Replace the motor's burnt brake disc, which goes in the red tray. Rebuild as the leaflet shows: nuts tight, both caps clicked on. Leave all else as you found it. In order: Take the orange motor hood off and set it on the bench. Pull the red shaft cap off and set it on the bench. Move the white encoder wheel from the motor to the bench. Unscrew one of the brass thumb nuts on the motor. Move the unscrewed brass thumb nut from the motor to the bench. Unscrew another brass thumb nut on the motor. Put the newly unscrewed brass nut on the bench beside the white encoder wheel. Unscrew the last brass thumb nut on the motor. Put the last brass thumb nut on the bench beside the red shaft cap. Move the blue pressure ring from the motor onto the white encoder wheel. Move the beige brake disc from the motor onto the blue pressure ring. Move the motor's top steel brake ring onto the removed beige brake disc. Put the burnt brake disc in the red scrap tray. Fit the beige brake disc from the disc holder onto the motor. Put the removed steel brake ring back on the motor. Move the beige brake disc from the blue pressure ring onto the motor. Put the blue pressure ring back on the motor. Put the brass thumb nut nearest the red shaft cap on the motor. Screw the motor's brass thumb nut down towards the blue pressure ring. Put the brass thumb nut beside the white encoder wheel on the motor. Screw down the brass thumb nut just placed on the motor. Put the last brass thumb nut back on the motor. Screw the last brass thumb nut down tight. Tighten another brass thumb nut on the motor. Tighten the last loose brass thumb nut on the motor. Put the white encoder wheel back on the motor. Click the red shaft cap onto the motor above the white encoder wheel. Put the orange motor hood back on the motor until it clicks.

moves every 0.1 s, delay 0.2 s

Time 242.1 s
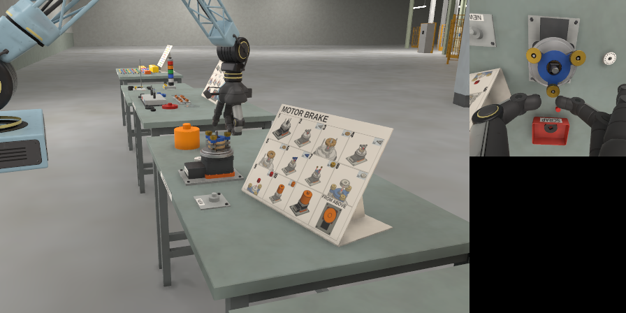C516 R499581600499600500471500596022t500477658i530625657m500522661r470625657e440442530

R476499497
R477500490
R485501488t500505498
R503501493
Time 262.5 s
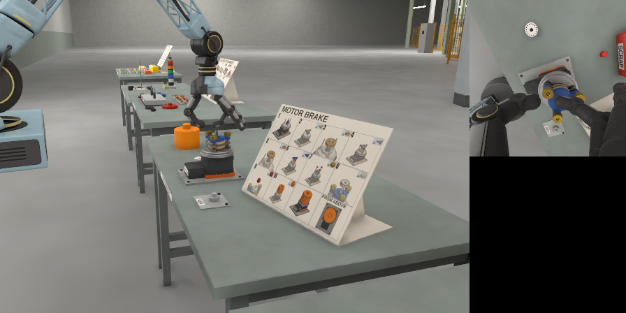C516 R477576604500600500599500490023t500476658i530621660m500522660r470618662e411429549

R511498466500510501500
R509505473500507500500
R506507484500503500500
R502505493
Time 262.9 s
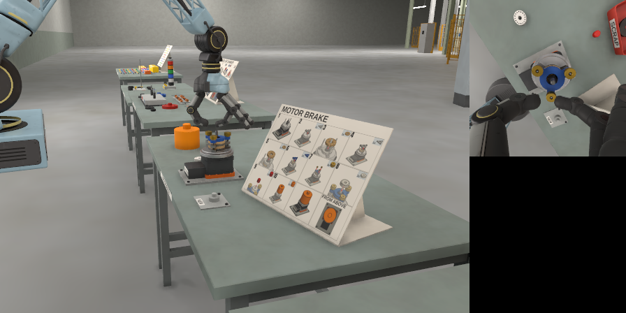C516 R481573591500600500598500478023t500476658i530625657m500522660r470624657e411426543

hold
hold
hold
hold
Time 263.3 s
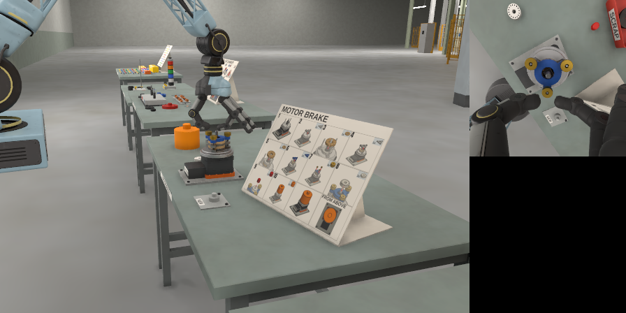C516 R482575588500600501597501477023t500476658i530625657m500522660r470624657e412426542

R499507500
R499513501
R499516501
R500512498
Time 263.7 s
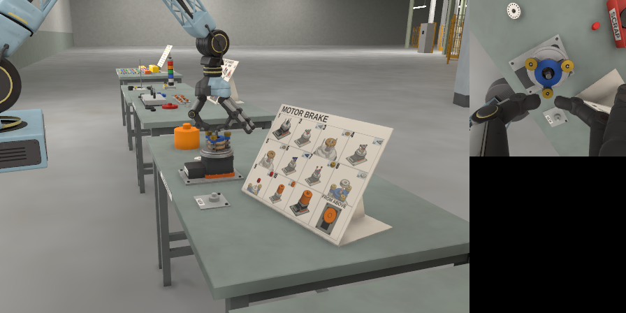C516 R482577588500600500597501477023t500476658i530625657m500522660r470624657e413426542

R498507489
R498502482
R505499488
R513499501
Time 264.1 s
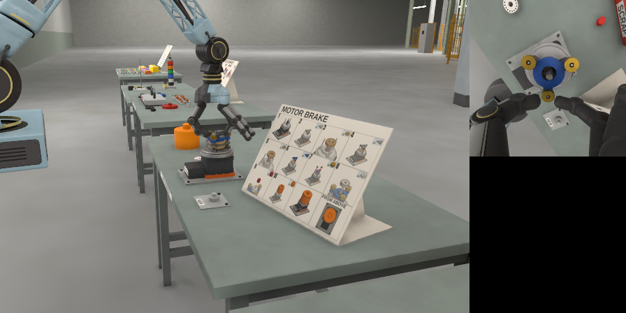C516 R481581586500600500597501477023t500476658i530625657m500522660r470624657e415428543

R514501515
R509501522t500502499
R502501524
R494502518t500507498
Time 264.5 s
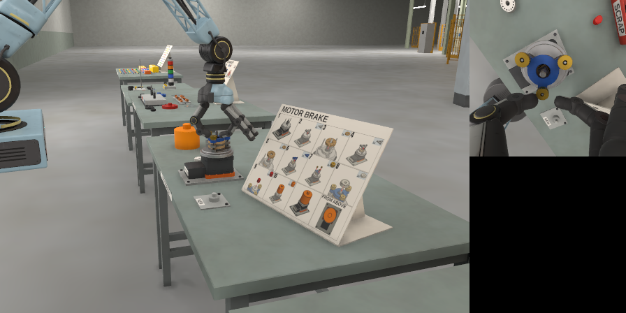C516 R484581587499600501597501477027t500471660i530625657m500522660r470624657e416429543

R485500507t500505498
R482499496t500502500
R485499485
R491500477t500499500
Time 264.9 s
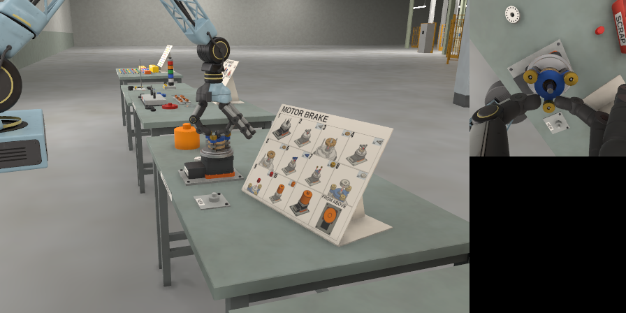C516 R481581593500600500597500477021t500477658i530625657m500522660r470624657e415430546

R498501476m500493497
R506502483m500492497
R510502501
R509501514499498500500m500499500
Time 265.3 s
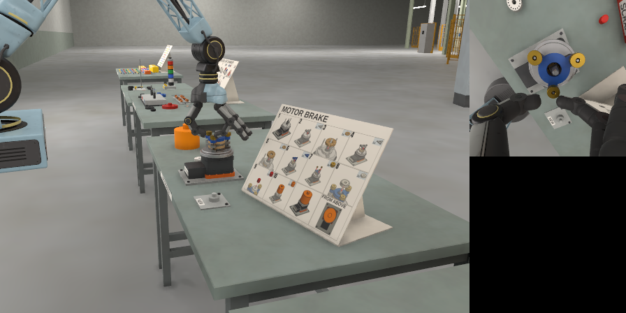C516 R479581585500600501597500477023t500476658i530625657m500523660r470624657e413427542

R504500515499484500500
R502499507500468500500m500501501
R501498499501459500500
R501498498501458500500
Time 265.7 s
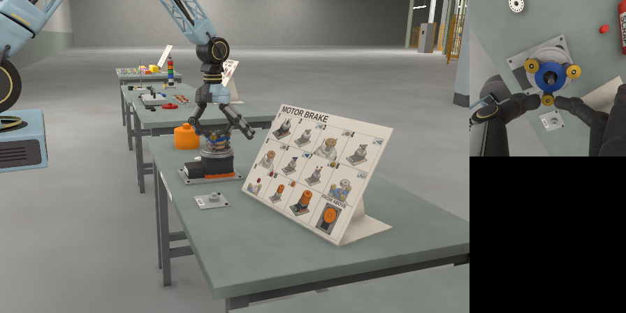C516 R482581589500600499600500491021t500476658i530625657m500521660r470624657e415429544

R499499500500458500500
R500498500500461500500
R500499499500475500500
hold
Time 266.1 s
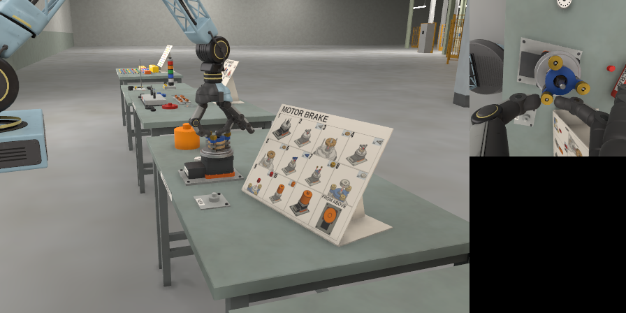C516 R482581589500600500587500550022t500476658i530625657m500521660r470624657e420429537

hold
hold
R500499499t500502500m500498500
Rt500505500m500495500
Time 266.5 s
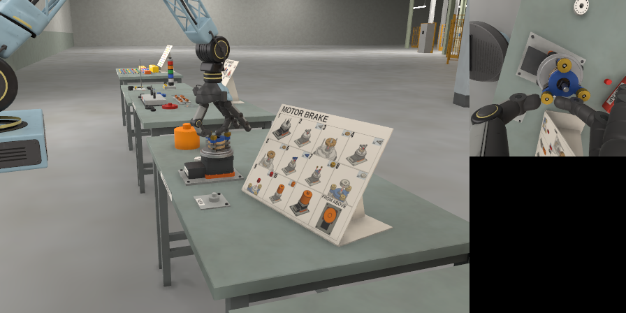C516 R482581589500600500578500562022t500476658i530625657m500521660r470624657e421429535

hold
Rt500504500m500495500
Rt500499500m500499500
Rt500506496i500498502m500488493r500497503
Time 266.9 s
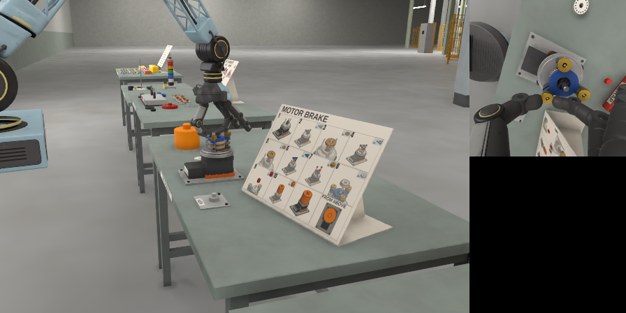C516 R482580589500600500579500562015t500479658i530625657m500518661r470624657e421428535

Rt500513491i500495505m500477485r500493506
R500500500t500519488i500491507m500469478
Ri500492507r500492506
Rt500520488i500492506m500468478r500492506
Ri500492506r500492506
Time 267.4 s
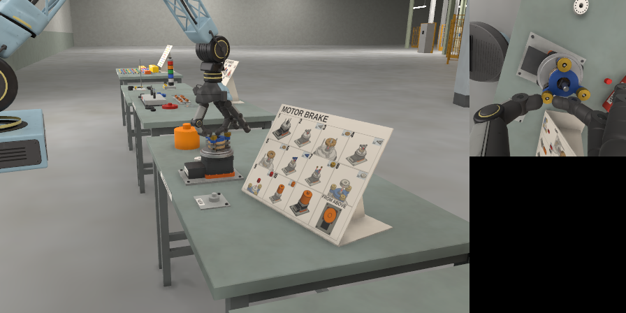C516 R482580589500600500579500562015t500479658i530620661m500517660r470619662e421428535

Ri500492505r500492505
Ri500492505r500492505
Rt500520487i500493504r500492505
Ri500492504r500492505
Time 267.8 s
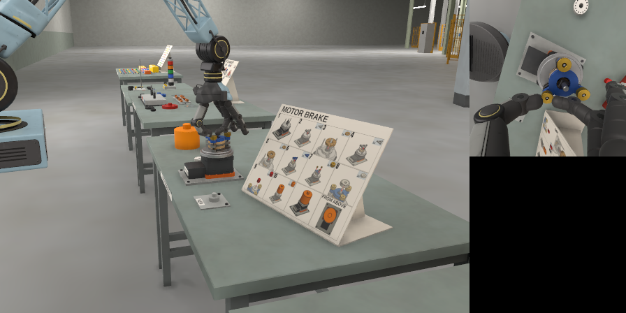C516 R482580589500600500579500562014t500479658i530610669m500517661r470610668e421428535

R500500500500503500500
R499500500500520500500i500494503r500496502
R499500499500539500500i500494503
R499500500500549500500
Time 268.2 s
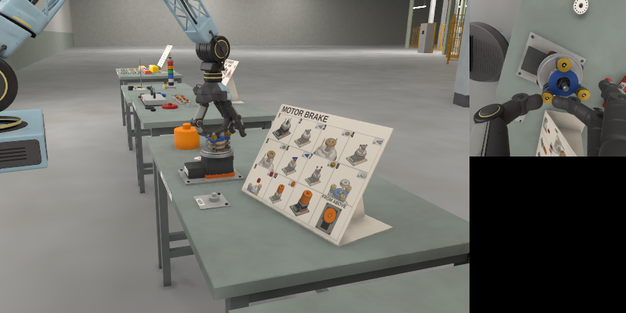C516 R482580589500600500579500561014t500479658i530601673m500517661r470601674e421429535

R499500500500550500500r500498501
R499500500500550499500
R499500500499551499500
R499500500499551500500
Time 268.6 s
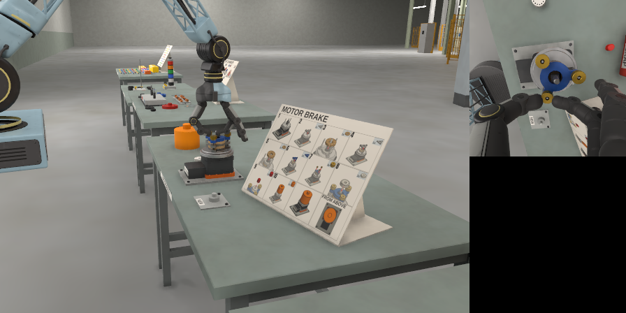C516 R482580589499600500600501504014t500480658i530596676m500517661r470599675e417428541

R499500500500551500500
R499500500500551500500
R499500500500547500500
R500500501500531500500
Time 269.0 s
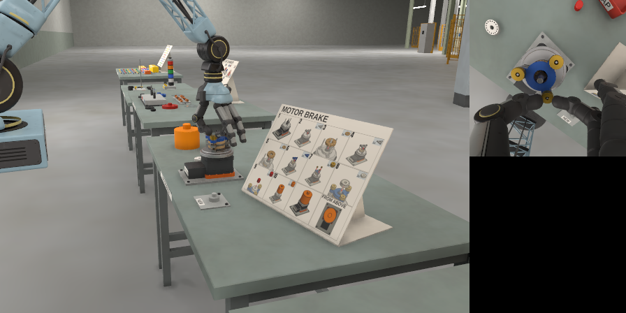C516 R482580588500600500578501437014t500480658i530595676m500517661r470597676e411429548

hold
hold
hold
R499499500t500511494m500482490
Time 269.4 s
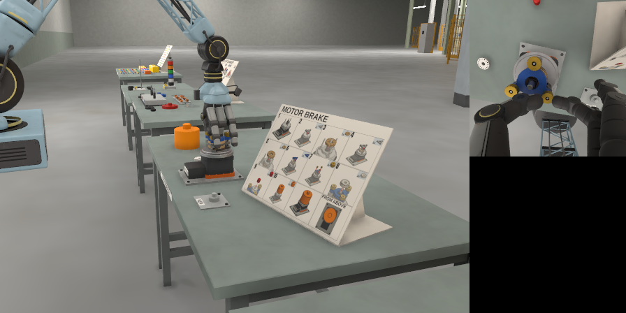C516 R482580588500600501543501410014t500480659i530595676m500517661r470597676e408430553

Rt500499500m500499500
Rm500501500
Rt500499500
Rt500498500m500501500
Rm500502500
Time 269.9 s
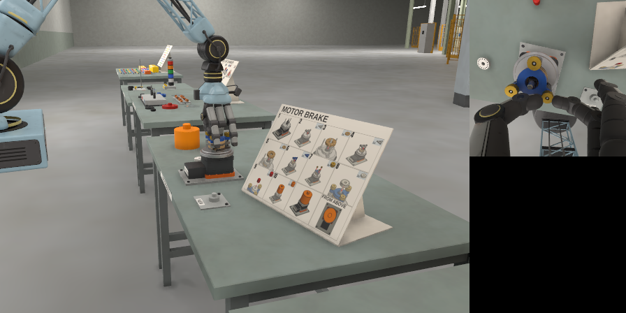C516 R482580588500600501543501410015t500479659i530595676m500518661r470597676e407430553

Rt500495500m500504500
Rt500497500i500511494r500510494
Ri500517491m500502499r500516490
R500495500500499500500i500517490r500520487
R500484501500496500500t500497500i500516489m500504499r500516489
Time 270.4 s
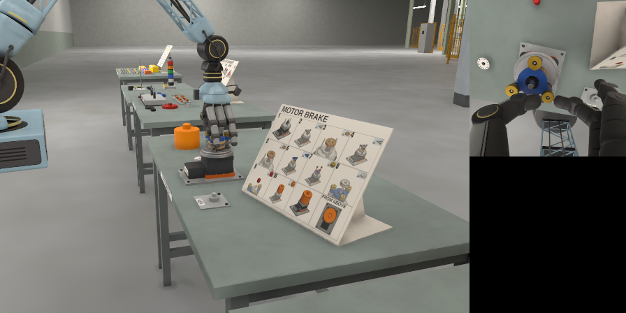C516 R482580589500600501542501409022t500476658i530597675m500521661r470599675e407430553

R499473505500488500500t500493499i500512490m500507499r500512491
R499468515500475500500t500490500i500510492m500510500r500507494
R498474526499463500500t500492500i500506495r500504496
R498489536500456500500i500504497
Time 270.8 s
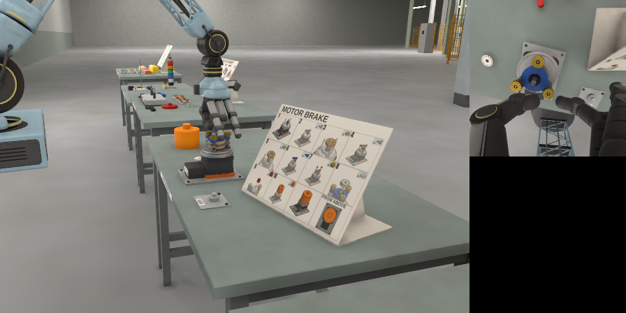C516 R482574589500600501549501413028t500473658i530618663m500525660r470620661e405427550

R495504539500453500500t500498500r500502499
R494512537500452500500
R492515534500452500500
R492518531501452500500
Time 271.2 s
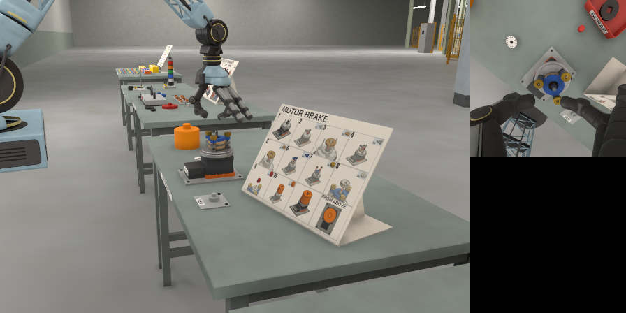C516 R481568602500600500589500455042t500466658i530625657m500532660r470624657e407427550

R491520530501452500500
R491521529501452500500
R491522528500452500500
R491522527500453500500
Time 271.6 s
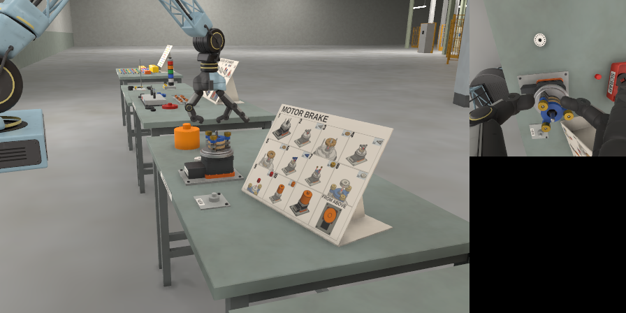C516 R477577617500600500595500531043t500466658i530625657m500532660r470625657e416435553

R491524526501453500500
R490525525501453500500
R490527525500452500500
R488530525500453500500
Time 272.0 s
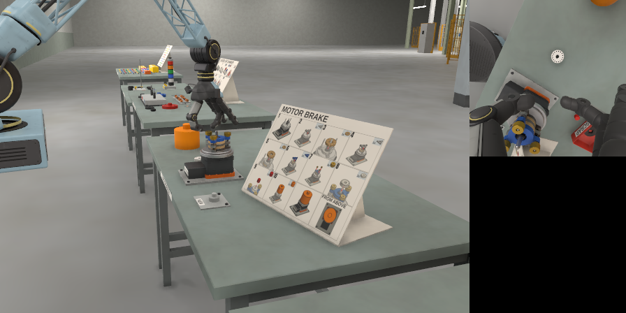C516 R474585627500600499561501579043t500466658i530625657m500532660r470625657e422441556

R487535523501455500500
R487539520501461500500
R489539516501471500500
R493533511501485500500
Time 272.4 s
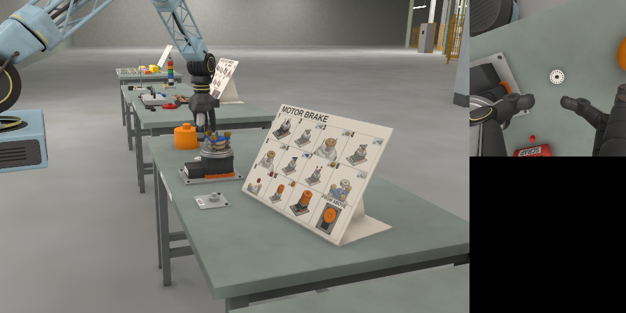C516 R470597637500600499498501600043t500466658i530625657m500532660r470625657e430452560

R496522505
R499510501
R500502500
R500499499500501500500
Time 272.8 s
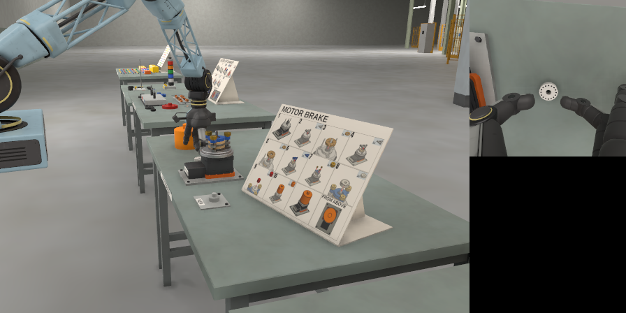C516 R466611642500600499471500596043t500466658i530625657m500532660r470625657e434462565

hold
R500500500
hold
hold
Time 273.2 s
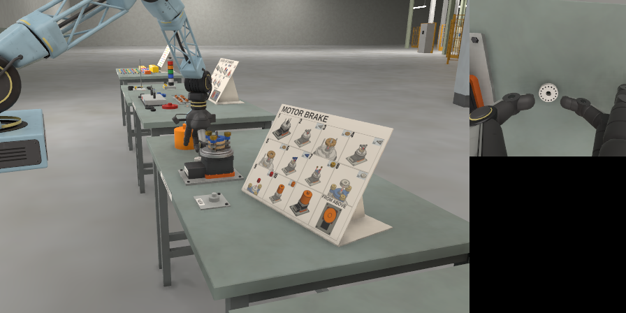C516 R466611642500600500472500596043t500466658i530625657m500532660r470625657e434462565

R500500500
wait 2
R499508501
R499515501
R500513501
R500504500
hold
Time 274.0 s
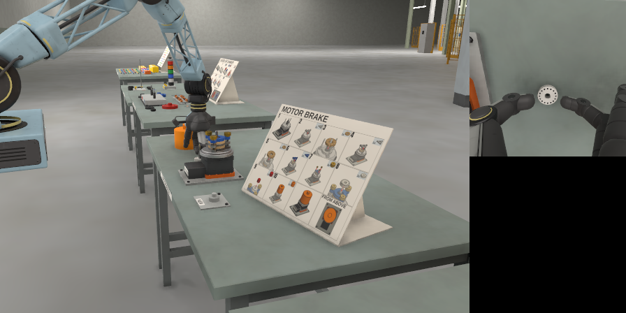C516 R466615643500600500472500596043t500466658i530625657m500532660r470625657e435464567

hold
R500501501t500504500m500498500
R500501500t500507500m500495500
Rm500495500
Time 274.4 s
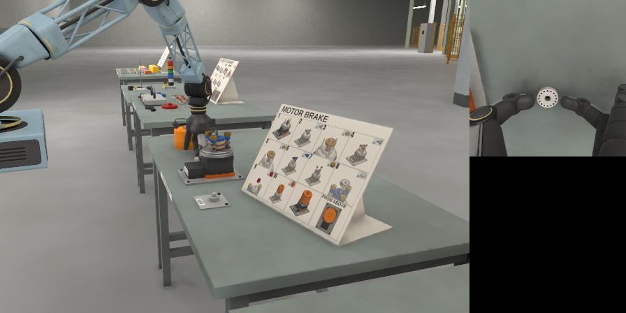C516 R466616643500600500472500596043t500466658i530625657m500532660r470625657e435465567

Rm500495500
Rt500503500m500495500
R500500500t500497500m500499500
Rt500500499i500499501m500496498r500498501
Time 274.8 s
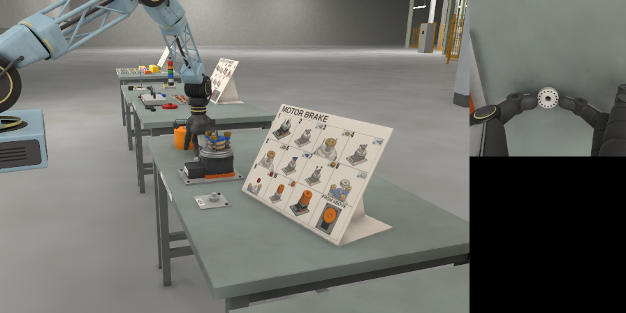C516 R466616643500600500472500596032t500472658i530625657m500527660r470625657e435465567

Rt500502498i500495504m500493497r500495505
Ri500493506r500493506
Rt500504499i500493506m500493498r500492506
Rt500505498i500492506m500493497r500492506
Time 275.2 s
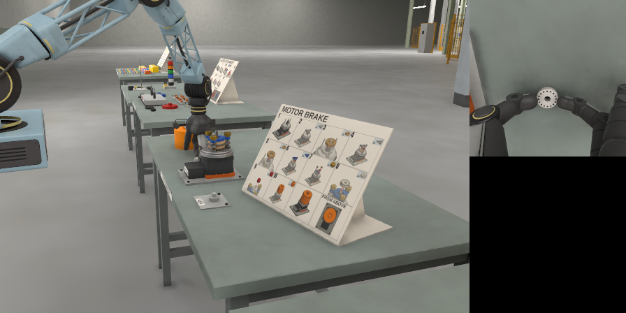C516 R466616643500600500472500596032t500471658i530623658m500526660r470622659e435465567

R500498500i500493506m500492497r500492506
R500490499t500506497i500494504m500491496r500492505
R500481499t500507497i500493505m500490496r500492505
R500483499i500494504r500492505
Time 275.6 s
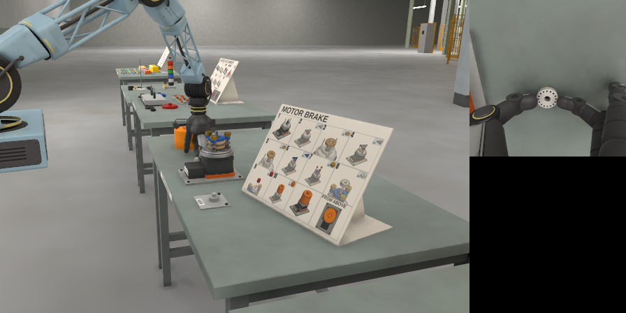C516 R466616643500600500472500596031t500470658i530614666m500525660r470613666e435465567

Ri500493504r500492505
Ri500496502r500492504
Ri500496502
R500497500i500495502r500496502
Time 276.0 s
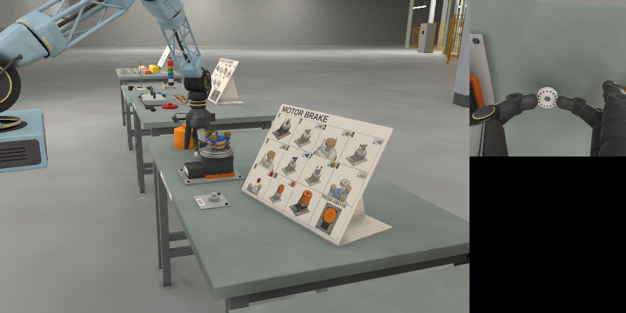C516 R466611642500600500472500596031t500471658i530606671m500525660r470603672e434461565

R501486500i500495503r500496501
R502472498i500495502r500497501
R504454492i500495502
R506445484
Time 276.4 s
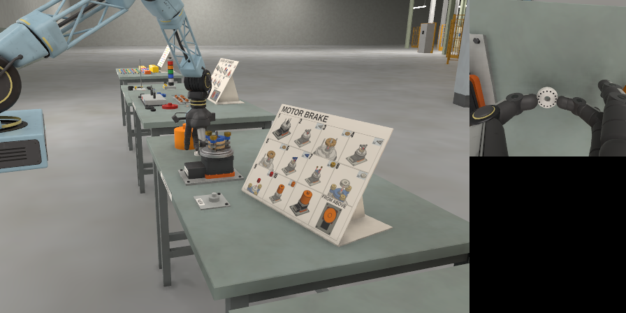C516 R466609643500600500472500596031t500471658i530600674m500525660r470597675e433460565

R509442476
R511445468
R516454458
R520462451
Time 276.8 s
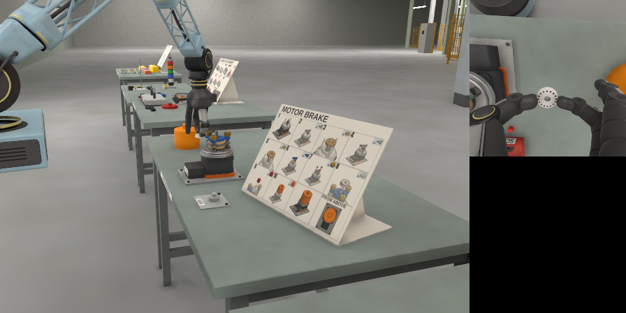C516 R469586635500600500472500596031t500471658i530595676m500525660r470595676e429443551

R523474446
R525483444
R523495447
R520502455e507494473
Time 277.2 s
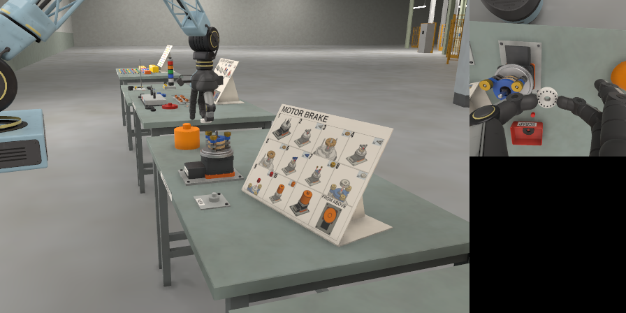C516 R475572618500600500472500596031t500471658i530595676m500525660r470595676e427434538

R513508469
R509510482
R503508492
hold
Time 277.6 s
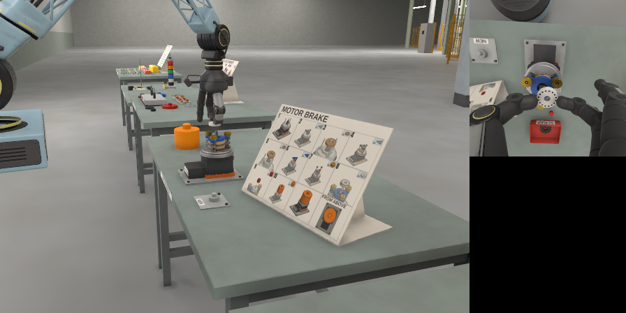C516 R483572600500600500472500596031t500471658i530595676m500525660r470595676e429431527

hold
hold
R501507501
R501514502
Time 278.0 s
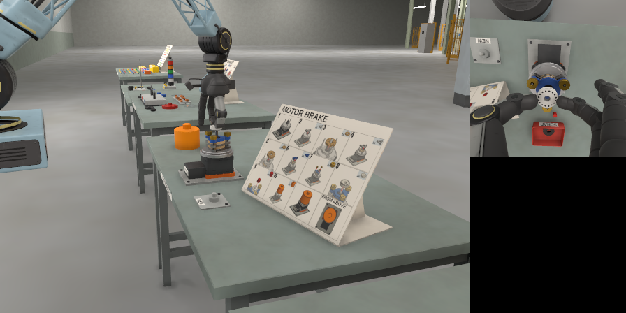C516 R484574598500600500472500596031t500471658i530595676m500525660r470595676e430431526

R501518502
R500515501
R500509500
hold
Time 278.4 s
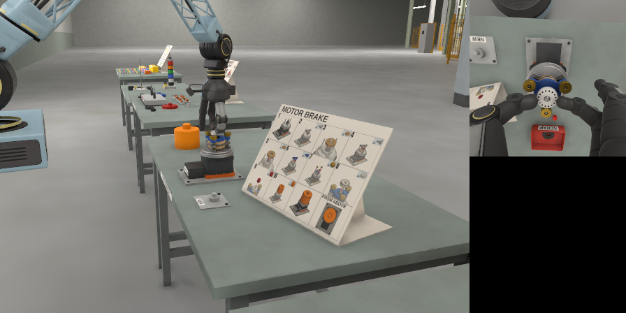C516 R484580598500600500472500596031t500471658i530595676m500525660r470595676e432434528

hold
hold
Rt500503499m500495498
R500499500t500500501m500499500
Rt500499500m500501500
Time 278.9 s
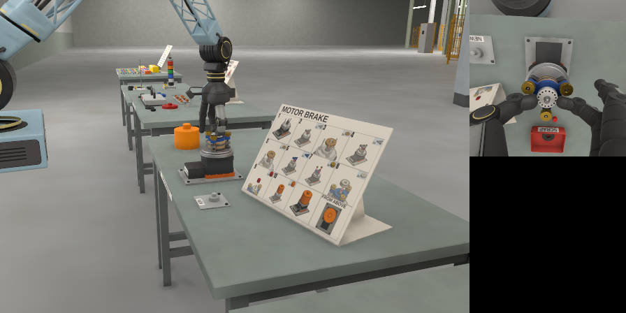C516 R484581598500600500472500596031t500471658i530595676m500525660r470595676e433435529

hold
Rt500498499m500502500
Rt500497500i500510495m500504500r500510495
Rt500495500i500517491m500506500r500517491
Rt500497500i500517490r500517490
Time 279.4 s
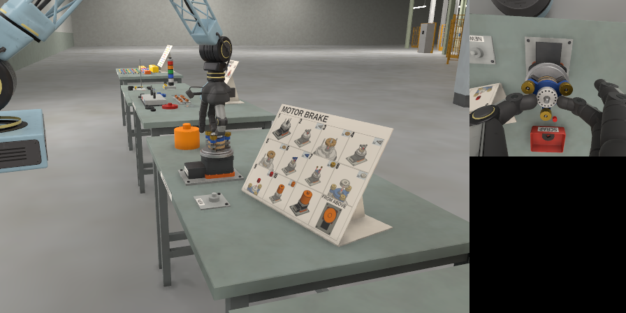C516 R484581598500600500472500596033t500470658i530595676m500526660r470595676e433435529

Ri500516489r500516489
Rt500499500i500513490r500513491
R501496500t500505500i500511491m500497500r500512491
R501485500t500507500m500495500
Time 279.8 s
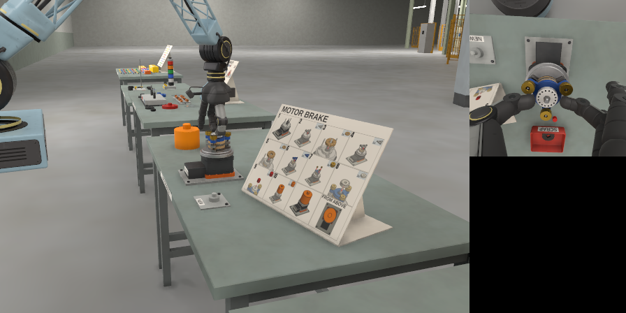C516 R484581598500600500472500596042t500466658i530613666m500531660r470613666e433435529

R505475502t500506500m500495500
R514475507t500504500m500495500
R526487514m500495500
R539508523t500502500
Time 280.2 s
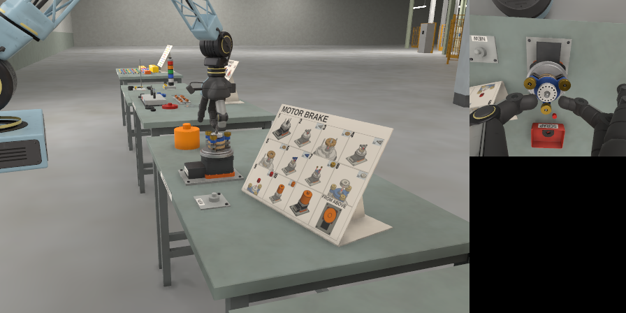C516 R486574599500600500472500596032t500472658i530624657m500527660r470623659e431433527

R547526528t500503500
R549538528t500500499i500499501m500497499r500501499
R547543526t500499500i500501500m500499500r500502498
R542545524t500499500
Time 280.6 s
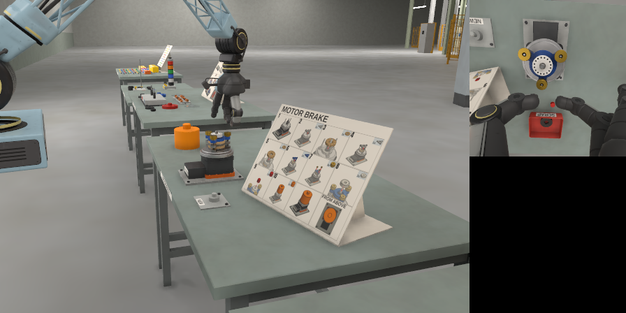C516 R500576606499600499472500596026t500474658i530624657m500523660r470623659e439442532

R538547523t500502499i500498502m500496498r500501499
R534547520t500502500i500499500m500501500r500504496
R529544516r500504496
R520536510
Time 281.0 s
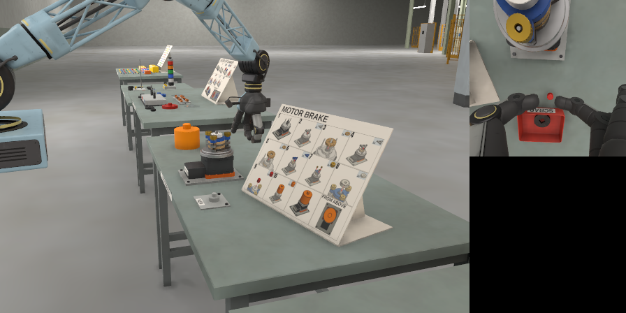C516 R517594616498600499472501596024t500473658i530625657m500521660r470622660e452465543

R511526505
R504513502i500500501
Ri500500501r500503497
Ri500500501
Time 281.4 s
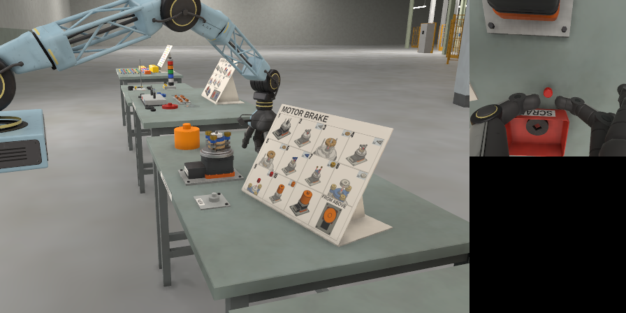C516 R526609621499600499472501596024t500475658i530624657m500523660r470622660e458482548

R499500500
R500502500
R501511501r500503497
R502517501i500501499
